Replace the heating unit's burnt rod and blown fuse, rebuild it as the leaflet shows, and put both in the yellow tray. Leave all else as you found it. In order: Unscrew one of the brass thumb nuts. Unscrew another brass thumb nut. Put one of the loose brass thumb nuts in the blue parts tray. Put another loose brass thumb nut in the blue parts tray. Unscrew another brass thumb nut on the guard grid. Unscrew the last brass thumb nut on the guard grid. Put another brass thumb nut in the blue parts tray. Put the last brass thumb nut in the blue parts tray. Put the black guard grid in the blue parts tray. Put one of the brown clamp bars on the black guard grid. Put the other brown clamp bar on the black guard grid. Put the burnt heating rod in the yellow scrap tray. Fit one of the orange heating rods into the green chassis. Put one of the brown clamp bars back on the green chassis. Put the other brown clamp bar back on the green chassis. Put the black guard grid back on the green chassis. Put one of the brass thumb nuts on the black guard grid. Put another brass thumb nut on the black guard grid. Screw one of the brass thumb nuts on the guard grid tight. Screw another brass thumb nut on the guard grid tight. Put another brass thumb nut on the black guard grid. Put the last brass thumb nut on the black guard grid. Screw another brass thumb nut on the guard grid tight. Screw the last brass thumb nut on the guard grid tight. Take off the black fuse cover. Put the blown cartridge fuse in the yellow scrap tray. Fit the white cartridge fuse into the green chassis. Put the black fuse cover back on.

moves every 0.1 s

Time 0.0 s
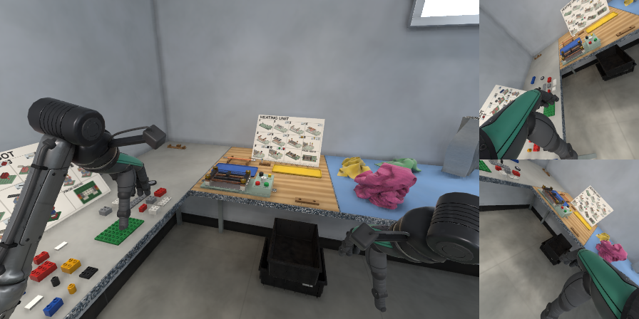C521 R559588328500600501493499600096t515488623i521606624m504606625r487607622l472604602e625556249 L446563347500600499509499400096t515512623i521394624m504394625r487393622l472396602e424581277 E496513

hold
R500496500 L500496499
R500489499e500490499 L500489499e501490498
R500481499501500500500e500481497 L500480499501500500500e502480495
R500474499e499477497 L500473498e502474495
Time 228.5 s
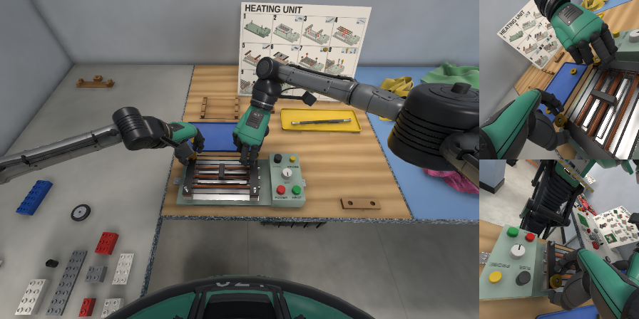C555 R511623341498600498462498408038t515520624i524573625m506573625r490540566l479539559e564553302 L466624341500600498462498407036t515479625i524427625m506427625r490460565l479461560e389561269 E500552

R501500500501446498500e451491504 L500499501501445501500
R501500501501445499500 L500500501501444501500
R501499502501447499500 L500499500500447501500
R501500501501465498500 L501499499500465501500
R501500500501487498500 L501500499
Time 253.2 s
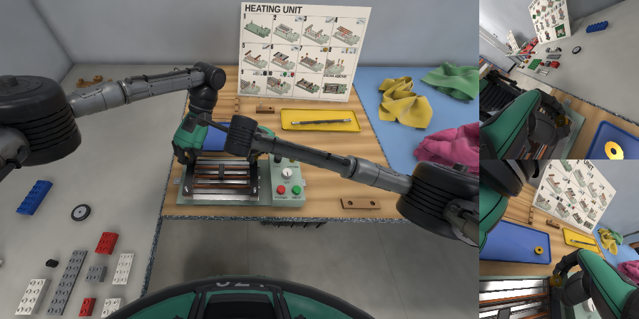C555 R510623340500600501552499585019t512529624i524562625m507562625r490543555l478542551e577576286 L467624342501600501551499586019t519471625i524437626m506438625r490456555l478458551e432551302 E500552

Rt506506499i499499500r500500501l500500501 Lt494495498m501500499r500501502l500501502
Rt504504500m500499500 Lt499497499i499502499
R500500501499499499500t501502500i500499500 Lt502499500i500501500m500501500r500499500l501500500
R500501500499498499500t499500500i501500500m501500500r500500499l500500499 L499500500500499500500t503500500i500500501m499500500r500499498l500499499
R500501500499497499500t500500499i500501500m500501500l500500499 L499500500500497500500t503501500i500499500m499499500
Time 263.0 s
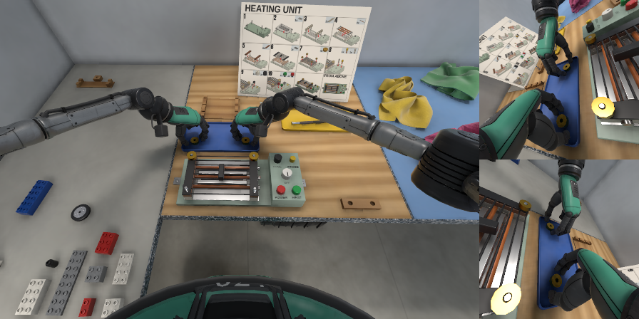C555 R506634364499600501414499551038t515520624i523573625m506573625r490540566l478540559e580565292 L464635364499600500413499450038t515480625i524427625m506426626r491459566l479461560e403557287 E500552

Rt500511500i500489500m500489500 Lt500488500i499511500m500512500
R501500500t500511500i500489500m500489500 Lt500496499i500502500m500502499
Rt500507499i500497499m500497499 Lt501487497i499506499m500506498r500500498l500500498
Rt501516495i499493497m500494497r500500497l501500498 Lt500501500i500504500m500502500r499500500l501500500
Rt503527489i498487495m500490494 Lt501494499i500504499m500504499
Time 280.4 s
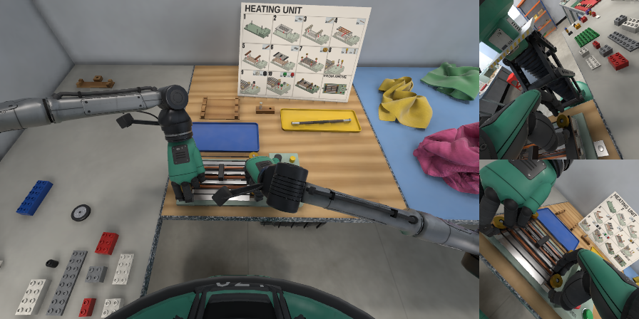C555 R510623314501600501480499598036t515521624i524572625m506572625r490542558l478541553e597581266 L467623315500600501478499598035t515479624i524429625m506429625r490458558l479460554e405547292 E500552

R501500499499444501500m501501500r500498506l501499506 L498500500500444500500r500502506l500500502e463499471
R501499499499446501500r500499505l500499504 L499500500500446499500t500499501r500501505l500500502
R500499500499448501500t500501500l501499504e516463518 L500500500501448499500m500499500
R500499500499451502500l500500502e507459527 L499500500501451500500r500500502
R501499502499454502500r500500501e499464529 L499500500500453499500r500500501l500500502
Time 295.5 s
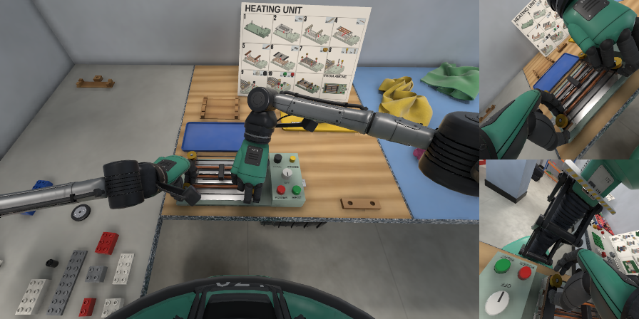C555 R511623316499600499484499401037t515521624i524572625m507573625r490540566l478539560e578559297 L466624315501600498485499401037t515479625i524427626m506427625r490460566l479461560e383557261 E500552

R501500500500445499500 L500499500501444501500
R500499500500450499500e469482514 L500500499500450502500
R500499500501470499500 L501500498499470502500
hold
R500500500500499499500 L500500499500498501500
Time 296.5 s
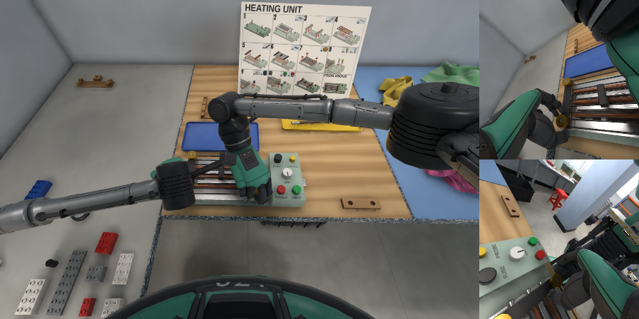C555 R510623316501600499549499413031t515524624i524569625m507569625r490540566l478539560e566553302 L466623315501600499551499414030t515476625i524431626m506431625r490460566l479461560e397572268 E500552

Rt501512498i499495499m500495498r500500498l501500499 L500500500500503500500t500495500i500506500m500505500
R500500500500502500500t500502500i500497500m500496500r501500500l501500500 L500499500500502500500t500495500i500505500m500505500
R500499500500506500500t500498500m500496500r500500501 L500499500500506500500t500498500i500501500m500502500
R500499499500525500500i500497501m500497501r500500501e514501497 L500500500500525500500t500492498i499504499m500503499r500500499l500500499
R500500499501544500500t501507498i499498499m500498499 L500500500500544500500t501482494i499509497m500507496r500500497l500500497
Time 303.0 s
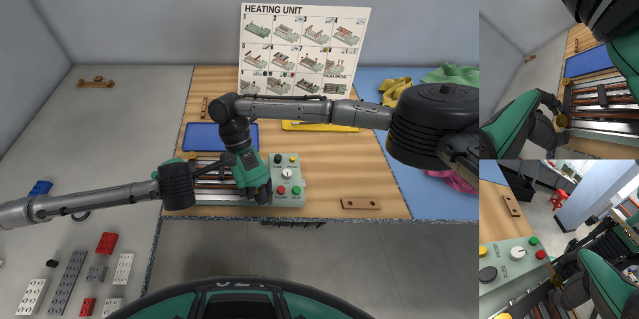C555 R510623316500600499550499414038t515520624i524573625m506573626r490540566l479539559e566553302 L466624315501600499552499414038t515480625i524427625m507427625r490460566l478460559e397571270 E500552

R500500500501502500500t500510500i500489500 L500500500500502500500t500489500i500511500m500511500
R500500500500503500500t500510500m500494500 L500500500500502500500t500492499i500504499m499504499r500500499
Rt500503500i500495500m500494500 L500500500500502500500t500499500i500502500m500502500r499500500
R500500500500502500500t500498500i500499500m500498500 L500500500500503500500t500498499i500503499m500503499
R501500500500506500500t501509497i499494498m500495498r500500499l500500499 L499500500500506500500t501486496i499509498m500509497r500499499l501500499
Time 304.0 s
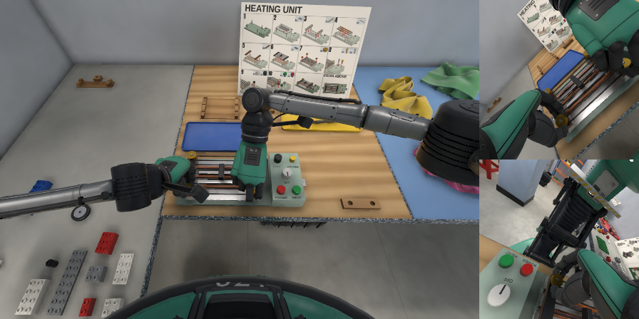C555 R511623316501600499472499404018t515530623i524563625m506563625r490540562l479539555e580557297 L466624315499600499474498403017t516469624i524438625m506437625r490460562l479460556e383556260 E500552

R500499500500549501500t503522492i498488496m500491496r500500497l500500498 L500500498500550499500t501474489i497512496m500513494r500500497l500500498e487466496
R500499500500544501500t503525490i497487495m500489495l500500498 L500500499500544499500t501476491i497511497m500512495l500500498e494470506
R500499499500538501500t503526490i497486495r500501497 L500500499499538499500t501478492i498510497r500499497l500500498
R499499500500534500500t502518494i498490497m500493497l500501498 L499500500499534499500t501479492m499512495l500499498e503484513
R499499500500533500500t502517494r500501498 L499500500500534499500t501480493i499509497m499511496r500499498l500499498
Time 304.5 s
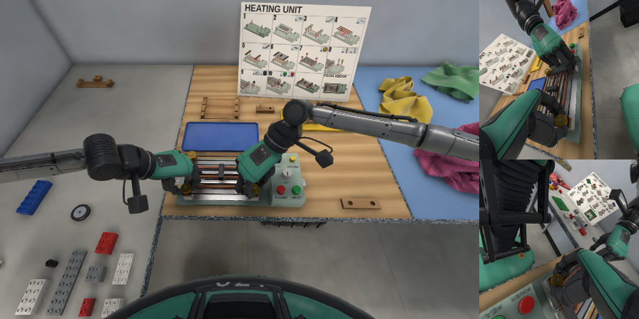C555 R511623315500600499412499452018t515530623i524563625m506563624r490541558l479539552e598557287 L466624315499600499413498451017t516469624i524438625m506436625r490460558l479460553e380542263 E500552

R499499500501534501500 L499500500500534500500t500481494m500510496r500499499
R500500500501534500500r499501499l500501499 L500500500500534500500t500482494r500499499l500499499
R500500500500535500500 L500500500500536500500r500499499
R499500499500540500500t503519494i498489496m499492497r500501499e514511478 L500500500499541499500i498508497r500499499e516505524
R499500499500544500500t503523492i497487496m499491497r500501499l500501500e509528470 L500499500499545499500t500480493i498509497m499511496r499498499
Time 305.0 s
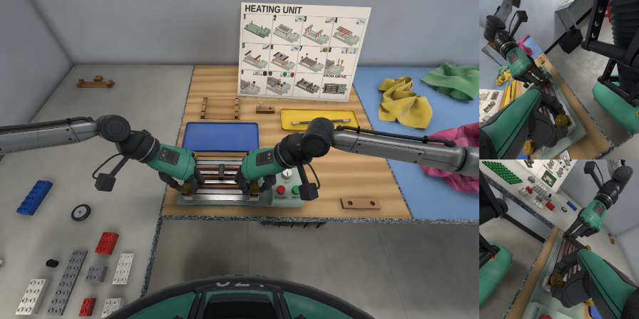C555 R511624314500600500402500518018t515530623i524562625m506563624r490542556l478541551e608558277 L466624315499600500401499517017t516470624i524438625m507436625r490458556l478458551e385543273 E500552

R499500499500548500500t504526490i497486495m499489496e501539468 L500499500500548500500t501478492i498510497m499512495
R500500500500551500500i497487495m500490496 L501499500500551500500t501476491i498511496
R500499501500554500500t504525491 L501499500500553500500m500512495
R500499501501556500500t504524491m501491496 L501500500500555500500e537501532
R500499501501556499500 L501500500500556501500t500476491
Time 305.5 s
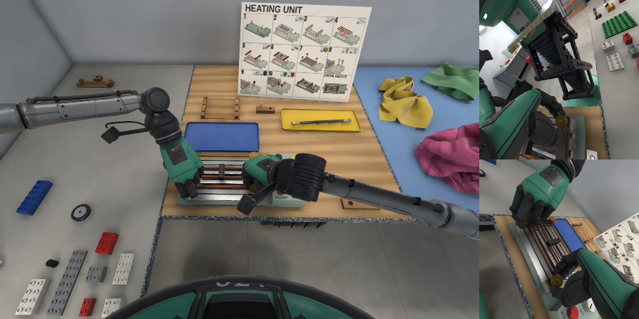C555 R511623314499600500459499591017t514530624i524562625m506562624r490543556l478542551e603577265 L466624315501600500457500591017t516470624i523438625m506437625r489457556l478458551e401545289 E500552

R500499501500556499500t504524491i498488496m500492497 L501500499501556501500
R500500500500556499500 L500500499501555501500t500477492i499510497m499511496e532495520
R500500500500555498500t504523492i498489496m500493497 L501500499500555501500
R500499500500539498500t504522492 L501499499500539501500t499478492i499508497m500510496
R500499500500517498500 L501499499500517501500t499480493m500509496
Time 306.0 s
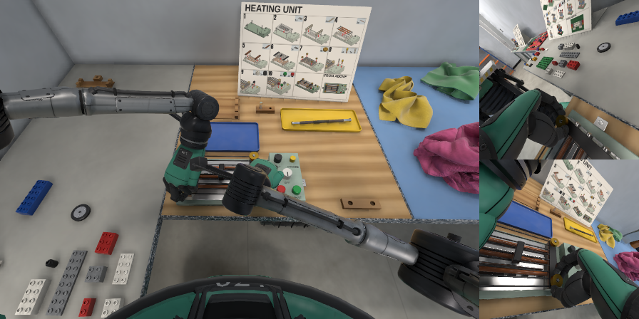C555 R510623314499600501549499587017t514530624i524562625m506563625r490543556l478542551e578593264 L466624315501600500548500588017t516470624i524439625m506437625r489457556l478458551e416543298 E500552

Ri498490496 Lt498481494i499507498m500508497
R501499500499501499500 Lt498482494
Li499507498
Rt505520493i497490497m500493497 Lt498484495i499506498m500507497
R501500500499499499500t502509498i499496499m500497499 L500500499501499500500t499493498i499503499m500503499
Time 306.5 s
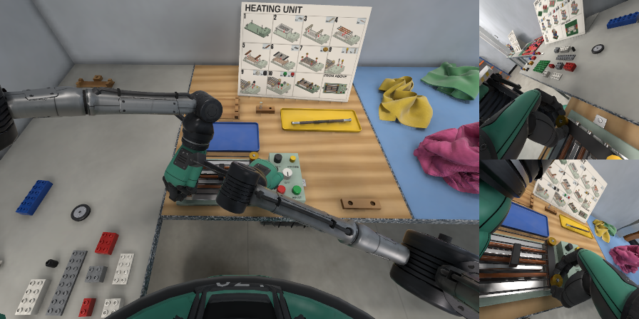C555 R510623314500600501553499585018t514530624i524562625m506563624r490543556l478542551e576593264 L467624315500600500552500586018t516470624i524438625m506437625r489457556l478458551e417543299 E500552

R501500500499498500500t499500500i501500500m500501500 L500500499501498500500t500501500i500499500m500499500
R500500500500497500500t499499500i501501500 L501500499501497500500t500501500
R500500499500495499500t500499500i500502500m500502500 L501500499500495500500t500501500i500498500m500498500
R500500499499480499500t500499500i499503500m500502500 L500500500500480500500t500501500i500498500m500498500e492500496
R500501500499460499500t500497500i500504500m500504500 L500500500501460500500t499503500i500496500m500496500
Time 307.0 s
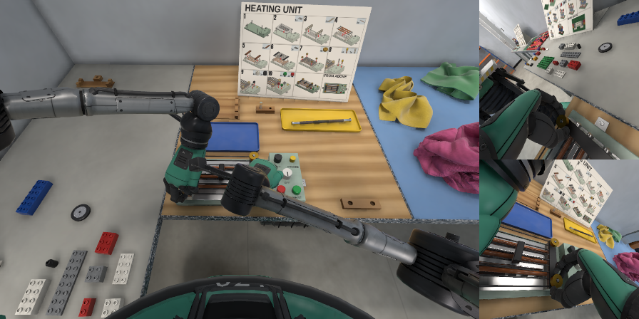C555 R510623314500600501546499589022t514527624i525564625m506565625r490543556l478542551e580592264 L467624315500600500544500590023t517473624i524436625m506435625r489457556l478458551e415544298 E500552

R500500500499448500500t500493500i500507500m500508500r500500503l500498504e553471501 L500500500501449500500t499507500i500491500m500492500r500502504l501502502
R501500499499445500500t500493500i500507500r500499504l500499503 L500500499500446500500t499506500r500501503l501502505
R501499499500444501500t501496500i499505500r500498507l501498506 L500500500500445500500i500495500r500502507l500501504e465501476
R500500499500444501500t501499500r500499504l501500503 L499500500500444499500t499501500r500500504l500501503
R500500499499445501500r500501503l500500503 L499499500500445499500r500500504l500500502e463496468
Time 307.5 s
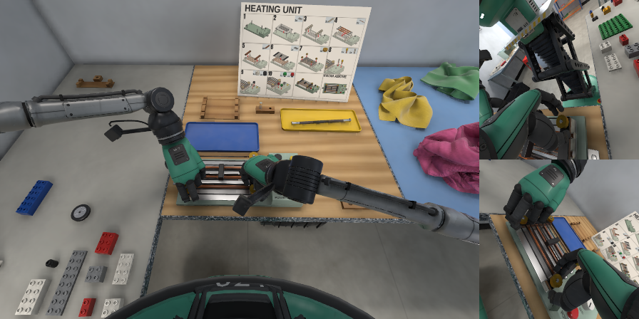C555 R511624314501600501443499582038t515520624i524572625m506573625r490541562l479540556e604575266 L466624315499600500442499582037t515480624i524427625m506427625r490459562l478460556e398546287 E500552

R501500499499446501500t500501500r500500502l500500502e517462519 L499499500500447499500r500500502
R501499499499449501500r500499503l501499503e508458529 L499500501501449499500r500501503l501500503
R501499501499453501500l501499502e498461532 L500500500501452500500
R502499503499456501500 L500499500501455500500
R501499502499460501500 L500500499501460499500
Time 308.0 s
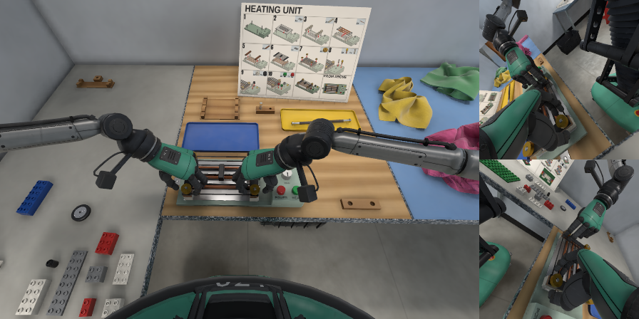C555 R512624315500600501400500504037t515521624i524573625m506573625r490540566l479539560e607557279 L466624316498600499400498502038t515480624i524427625m506427625r490460566l479461559e384542271 E500552

R499500499499463501500e483500518 L500500499501464499500
R499499500499465501500 L500499499501465500500
R500499501499465500500 L501499499500466500500e493508483
R500499500500465500500 L501499499500466499500e495518481
R500500500500465500500 L500500499501465500500e497521483
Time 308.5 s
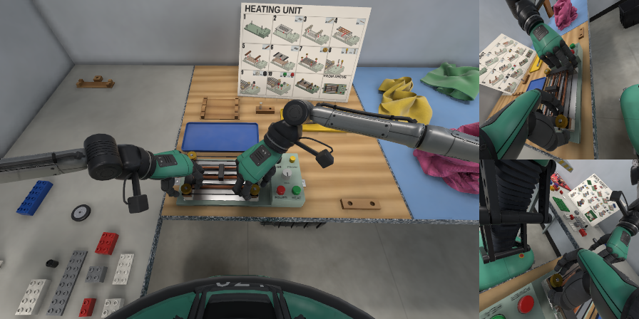C555 R511623315499600500420499441037t515521624i524573625m506573625r490540566l479539560e596557288 L466624315499600499420499440038t515480624i524427625m506427625r490460566l479461559e379544261 E500552

R500500499500460499500 L499500499501459501500e502527487
R500500500500453499500 L500500500500452501500
R499500501500448500500 L500500501501447500500
R500500500500447499500e458494519 L500500502501446500500
R500500500500462499500 L500499500501461500500
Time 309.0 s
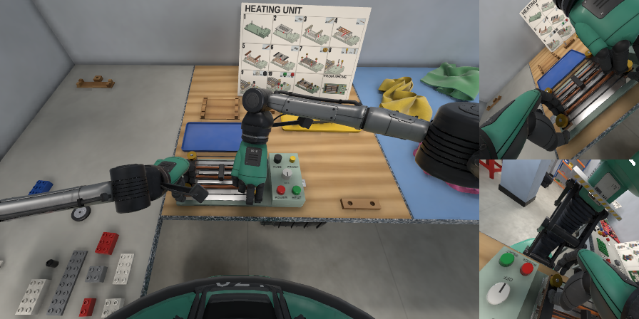C555 R511623316499600499495499400037t515521624i524573625m506573625r490540566l479539560e576556298 L466624315501600499496499400038t515480624i524427625m506427625r490460566l479461559e385560262 E500552

R500500500500483499500 L500499499500483501500
hold
hold
L500500500500500501500
L500500500
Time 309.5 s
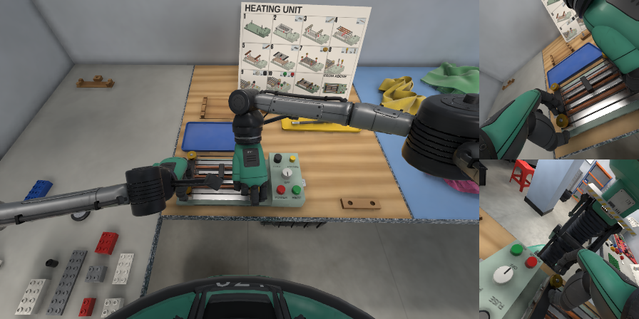C555 R510623316500600499510499401037t515521624i524573625m506573625r490540566l479539560e573556300 L466624315500600499511499401038t515480624i524427625m506427625r490460566l479461559e387563263 E500552

R500500501
hold
hold
R500500500500501500500 L500500500500501500500t500499500m500501500
R500501500500502500500t500506500i500495500m500494500 L500500500500502500500t500493500i500506500m500507500
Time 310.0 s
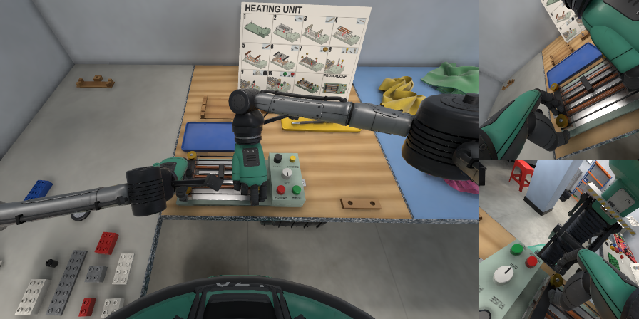C555 R510623316500600499509499400037t515521624i524572625m506573625r490540566l479539560e573556300 L466624315500600499510499401037t515479624i524427625m506427625r490460566l478461559e388563263 E500552

R500500500500503500500t500507501i500493501m500493501 L500500500500502500500t500495500i500505500m500505500
Rt500506499i500498500m500498500l500500499 L501500500500502500500t500493499i499503500m500503499r500500499
R500501500500502500500t500501500i500499500m500499500l501500500 L500500500500503500500t500499500i500501500m500502500r501500500
R500501500500505500500t500504500i500496500m500495500 L500500500500505500500t500496500i500504500m500505500r500500501
R500500499500519500500t500506499i499495499m500496499r500500499 L500499500500519500500m500504500r500500501
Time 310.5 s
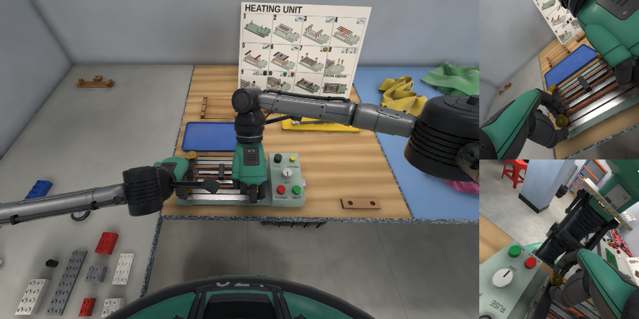C555 R510623316500600499500499400023t515528624i524566626m506565625r490540566l479539560e574556299 L466624315500600499501499400023t515473624i524434625m506435625r490460566l478461559e387562263 E500552

R500501499500533500500t501515496i499492498m500493498r500500497l500500498e525503490 L500500500500533500500t500496500i500504500m500503500
R501501500500540500500t502523492i498488496m500490495 L499500500500540500500t500492498i499503499m500504499r500500499
R501500500500541500500r500500497l501500497 L499500500500541500500t501484495i499507498m500508497r500500497l500500497
R501500499500541501500t503518494m499491497r500500497 L500500499500541499500t502478493i498511497m500510496l501500497
R500500499500540501500l501501497e534499481 L500500500499540499500t501481493r500500497
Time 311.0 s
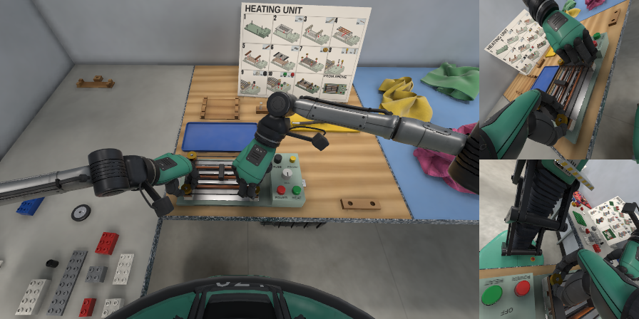C555 R511624316500600500432500426011t512535623i523561624m506560623r490540561l480539556e589558292 L466625315499600499433498426011t516465623i523438625m506439624r490460564l479461557e380551258 E500552

R501500498500538501500t505517494r500500497 L500499500500538499500t502482494m500508497r500500497l501499498
R501499498500537501500i499491498l500500498 L500499501500537499500t501485495i499507498m500507498r500500497l500500498
R501500498500537501500t505514496i499492499m501498500r500501497l500500498 L501500501500537499500t501489496i499506498m500505498r500500497l500500498e505494516
R500500497499538500500t505510497i499493498m501499500l500500498 L501500500500538500500t500492498i499504499m500503499r500500497l500500498
R500501496499540500500t504504500i499495499m501501501r500501498l500501498 L501500499500539500500t499495499i499502500m500502500l500499498
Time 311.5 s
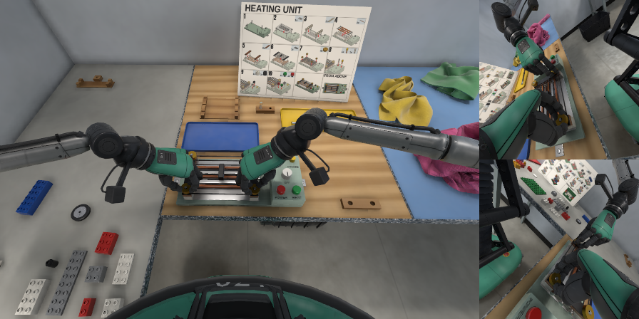C555 R512623316500600500401500489008t511536622i524562625m506557623r490541558l479540553e603556282 L466624316498600500401498487011t517466623i524439625m505440624r490460559l479460554e381547264 E500552

R500501497500541501500t505503500r499501499 L502501499499541499500t499497500m501501500r500499498
R500500497500541500500t504502500i499497499m500502501r499502499 L501500499499542500500t499498500i500501500m501501500l500499499
R499501497500541500500t504502500i499497499m500502501r500501501l500501501 L501500499500542500500t499498499m501500500r500498500l500500501
R499501497500541500500t504501500m500502501r500500502l500500502 L500501499500541500500i500500499r500499502l500500502
R499500497501541501500i500497500r500499503l500499503 L500501498499541500500t500498499r500500503e525504528
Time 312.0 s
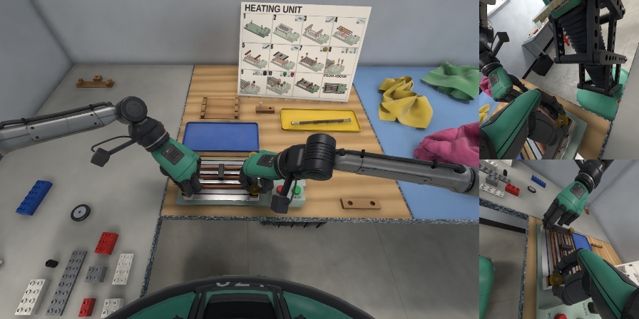C555 R511623314500600500421500561013t512533624i524562625m506560624r490542558l479541553e609559274 L466624316500600501420500560014t516468624i524439625m506439625r490458559l479460554e390551277 E500552

R499500498501542500500t503500500i499500500m501503501r500499503 L500501499500542501500t499499500i500499500m500498500r500501503l500501502
R499500499501542500500t503502500i499498500m501501500r500499503l500499502e484526498 L500501500500542501500t499497500i500500501m500501500r500501503l500501502
R499500501501542500500t501501500r500499503l500500502 L500500500500541501500t499493499i500502500m500503499
R499501501500542500500t501501500i500500499m500501500 L501500500500541501500t499493498m500502499r499499499l501500499e527495522
R499501500500542499500i500499500m500499500r500500502l500500502 L501500500500541501500t499494499m500502500
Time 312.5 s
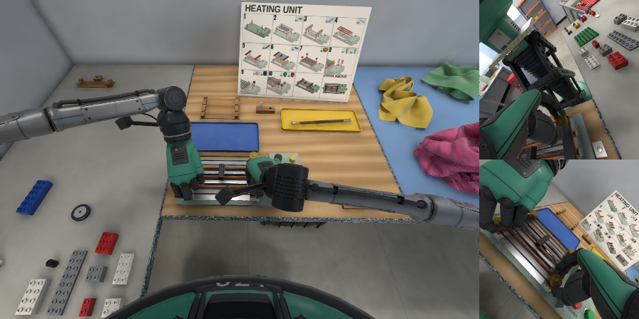C555 R511624314499600500487500599017t513530624i524562625m506562625r490540563l478540557e600573272 L466624315501600501486499599014t519469624i524439625m506439624r490459562l479460555e404552290 E500552

R499501500500542499500m500499500 L501501500500541501500t497496499e525494518
R499500500500542499500 L501501499500542501500
R499501499500542499500e458523504 L500502500500542501500t495496499i499501500r500501501l500500501
R499501499500532499500 L498502501500532501500t498496499l500500502
R498501500500515499500 L498502500500515500500r500501502
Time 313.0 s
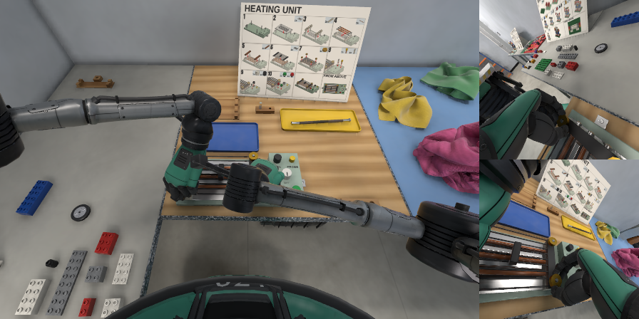C555 R510623314500600501551500586017t513530624i524562626m506562625r490541564l478540558e581586274 L467624315501600500551500586016t516470625i524438625m506440625r490459562l478460556e415549297 E500552

Rr500500501 Lm501500500
R499501500500501499500 Ll501500501
L499502500501500501500r500500501
R499501500 Lm500501500
Rt502502500i500500499m500501500 L500500500500500500500t499497500i500499500m500499500
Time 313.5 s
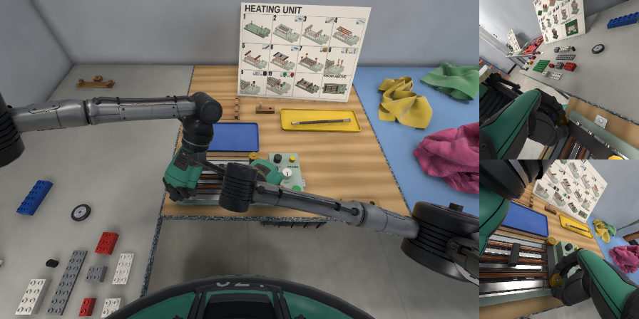C555 R510623314501600501553499585017t513530624i524562626m506562625r490541565l478540558e580586274 L466624315500600501552499586016t516470625i524438625m507439626r490460564l479460557e415549297 E500552

Ll500500501
R500501500500499500500t502501500i500502500m500502500l501500501 L500501500500499500500t499499499m500498499r500500501
R500500501500498500500t502496499i500506500m500505500 L499501500t499504499i500495500m500494500
R500500501500497500500t502493499i500509500m500509500r500500501l500500501 L499500500500497500500t500507499i500492500m500491500r500500502l500500501
R499500501500496500500t502493500i500509500m500509500 L499501500500496500500t500507500i500491500m500492500
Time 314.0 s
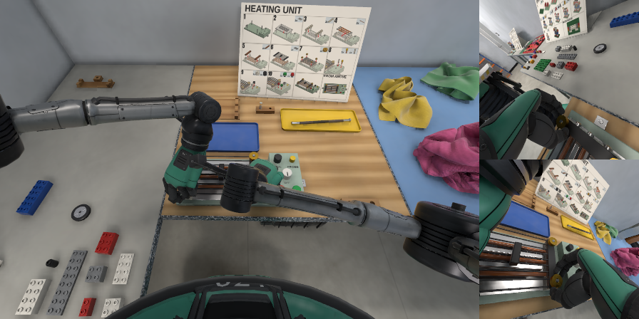C555 R510624314500600501551499586026t514526624i524567625m506567625r490540565l479540559e581586274 L466624315500600501549499587026t515474624i524433625m507433625r490460565l478461559e415549297 E500552

R499500500500485500500 L500500501500485500500t500505500
R500500500500469500500m500502500l501500501 L500499500500469500500e488502493
R501500500500459500500 L501499500500459500500m500499500
R500500499500456500500e541472497 L500500500500456500500
R500500499500455500500 L499500500500455499500
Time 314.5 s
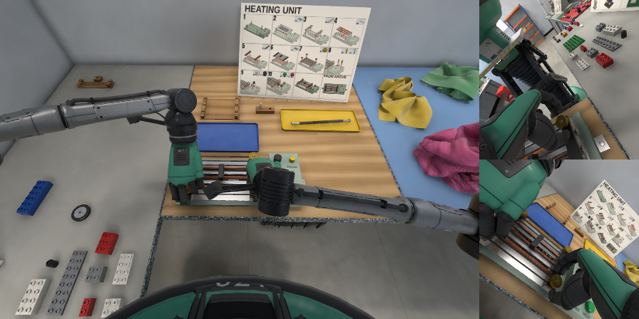C555 R510624314501600501496499600038t515521625i524573625m506573625r490540566l479539560e595577273 L466625315499600500495500600037t515479624i524427625m507427625r490460566l478461559e408551292 E500552

R500500499499455501500 L499500501501455499500e471500480
R500500499499456501500 L500500500500455500500
R500500499499456501500 L500499500500456500500
R500500500500467501500 L500498500500467499500
R501499501500485501500 L500499500501485499500
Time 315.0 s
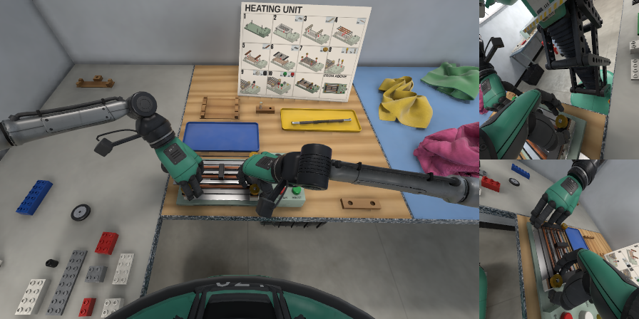C555 R511623314500600501428499569037t515521625i524573625m506573625r490540566l479540560e608563273 L466624316499600500426499568037t515479624i524427625m507427625r490460566l478461559e394551281 E500552

hold
hold
Rt500502500 Lt500499500i500501500
R500500500500501500500t500507500i500494500m500494500 L500500499500501500500t500495500i500506500m500505500
R499500500500502500500i500490500m500490500 L500500499500502500500i500510500
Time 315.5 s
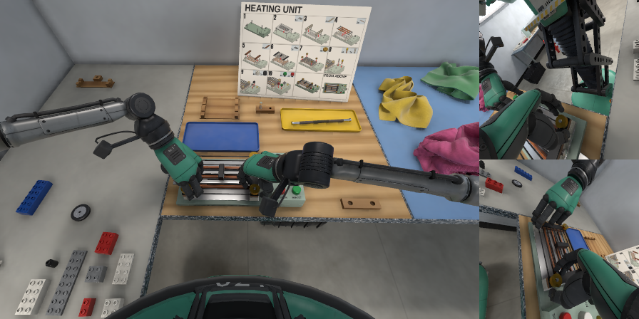C555 R511623314500600501426499567031t515525625i524570625m506570625r490540566l479540560e609562273 L466624315499600501425499566031t515477624i524430625m507430625r490460566l478461559e393551280 E500552

R499500500500502500500t500506500i500495500m500495500 L501500500500502500500t500496500i500505500m500505500
R500500500500502500500t500505500i500495500m500495500e500498501 L501499500500502500500t500496500i500505500m500505500
R500500500500503500500t500506498m500498499l500500499 L500499500500503500500t500496500m500505500
R500501500500505500500t501514496i499494498m500494498r500500498l500500497 L500500500500505500500t500496500
R500501500500516500500t502520493i498492497m499492496r500500497 L500501500500516500500t500496499i499502499m500501499
